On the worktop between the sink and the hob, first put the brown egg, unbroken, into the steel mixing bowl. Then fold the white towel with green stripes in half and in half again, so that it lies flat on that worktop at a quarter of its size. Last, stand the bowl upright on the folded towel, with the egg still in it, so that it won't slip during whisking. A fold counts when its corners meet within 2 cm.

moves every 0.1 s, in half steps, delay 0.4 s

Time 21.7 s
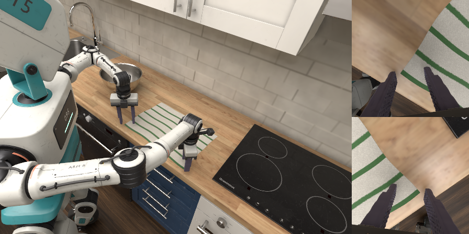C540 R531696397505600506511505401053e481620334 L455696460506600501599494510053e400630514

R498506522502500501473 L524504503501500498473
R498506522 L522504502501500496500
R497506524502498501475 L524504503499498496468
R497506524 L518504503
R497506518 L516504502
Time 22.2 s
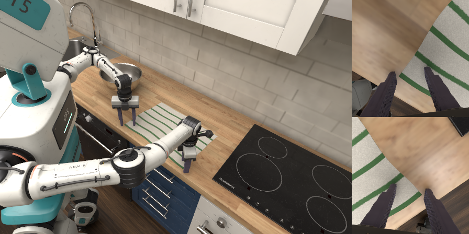C540 R531699398505600506510505401054e481622337 L456699460505600500599495510053e401631514

hold
hold
hold
R501506504500500500493 L502504501500500500493
R501506504500500500493 L502504501500500500493
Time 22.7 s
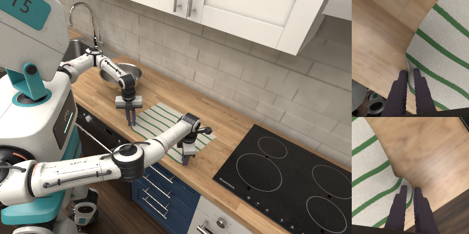C540 R530699403505600506511506401014e479623341 L461699460506600500599494511013e404633513

R499506502500500500493 L500504500500500500493
hold
R500506500500500500495
L499506502499500502495
hold
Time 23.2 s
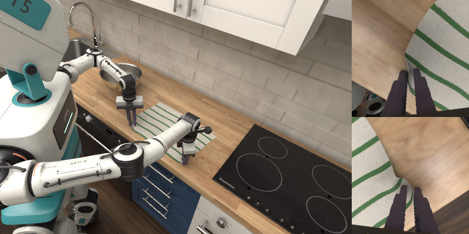C540 R530699403505600506511506401014e479623342 L461699460506600500599494511013e404633513

hold
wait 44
R491494489498506499500 L490492491501494502500
R482480476498514501500 L481478478501488502500
R472462465498520501500 L475462464499482502500e519490497
R463450461499524504500e508450442 L468452458499476502500
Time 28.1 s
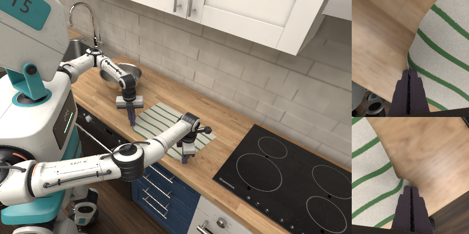C540 R530699404505600507511506401002e479623341 L461699460507600500599493511002e404633513

R464446459499528504500e504448443 L466448457499472504500
R465446461497532503500 L470446458499468504500
R471442469496542505500 L476442466499458504500
R479438478496550507500 L482442476496448505500
R497446497498554508500 L497450495496444505500
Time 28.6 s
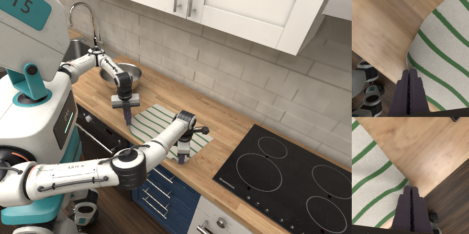C540 R525692397506600505497505400002e482615330 L456692453506600501597494524002e408631513

R510462515498552508500 L511462513496448505500
R518480526498542506500 L520480524497460503500
R520494526499528504500 L521494529499472502500
R514500516 L514500518500486500500
R507502506500504500500 L505502505500496500500
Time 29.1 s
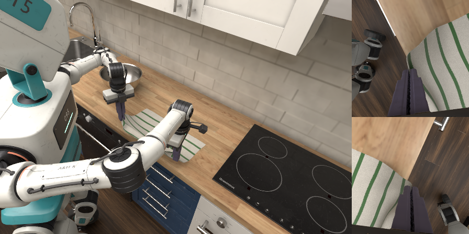C540 R519676391503600501457502410002e481605324 L451676446502600501579498562002e417628510

hold
L500500500
hold
hold
hold
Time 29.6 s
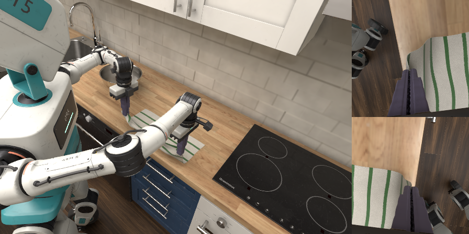C540 R522674395499600500437500422002e479606334 L455674451500600500563500577002e415627511

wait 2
R512504518504506495500 L508504515500490500500
R525508536509516490500 L520508533500482500500
R535512553514522485500 L528512549500476500500
R542514564517528482500 L533514559500470500500
R546518567520532481500 L537516562500466500500
R546520567524532482500 L538520563502464499500
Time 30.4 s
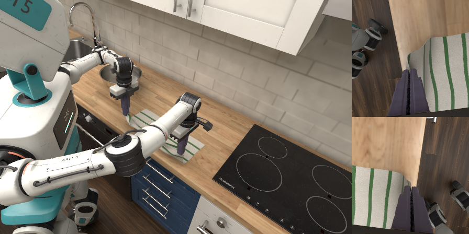C540 R523674397501600501436502423002e479606334 L456674452500600500561500579002e414627511

R544528564528536481500 L537528560502462499500
R541536559533540480500 L536534556501458498500
R535540551534538483500 L532540548501456498500
R529542544530534488500 L527542543501460498500
R523544536525528492500 L523544536502466501500
